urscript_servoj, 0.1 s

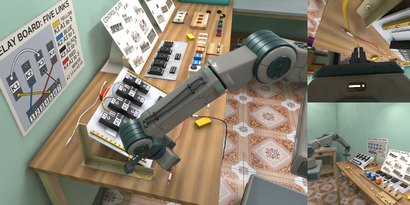R joints -43 65 0 60 -13 89 -15, 492 342 49, -25 -53 -81, 89 -46 2, 5. Torso joints 527. Base. Camera 298 831 708, 36 -68 -64, -89 -47 -1
servoj([-0.7511, 1.1425, 0.0083, 1.0405, -0.2195, 1.5479, -0.2596])
rq_move(244)
set_torso([0.527])
set_base([0.000, 0.000, 0.0000])

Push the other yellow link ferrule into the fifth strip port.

servoj([-0.7147, 0.9790, 0.0037, 1.2745, -0.2286, 1.3084, -0.2431])
rq_move(255)
set_base([0.000, 0.000, -0.0007])
